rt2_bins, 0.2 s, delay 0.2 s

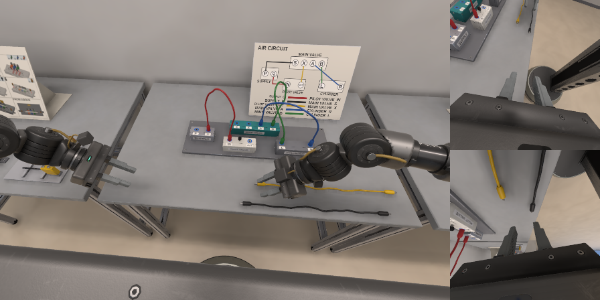R 389 -92 97, -2 63 -77, -97 -21 -15, 35. L 364 307 154, 0 -77 -64, -100 -1 0, 34. Base. Head 5 54. Camera 123 6 656, 58 5 -81, 8 -100 0

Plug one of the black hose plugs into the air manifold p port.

0 124 130 125 127 135 120 175 128 128 128 128 128 128 175 128 128 128 128 128
